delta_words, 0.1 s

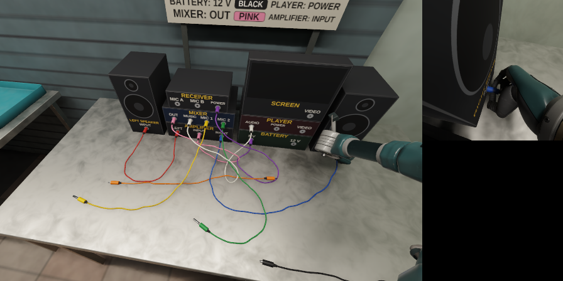R 506 624 497, 10 85 51, 98 1 -19, 4, tips 15 33 106, 18 60 109, 7 45 62, -10 43 56, -22 42 51. Base. Camera 652, 0 74 67, 100 0 0

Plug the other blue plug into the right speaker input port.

R left 3 up 8 near 7 tipaway 0 open 5t501495500i500503499m500499501r500499500l500500500 B500500500
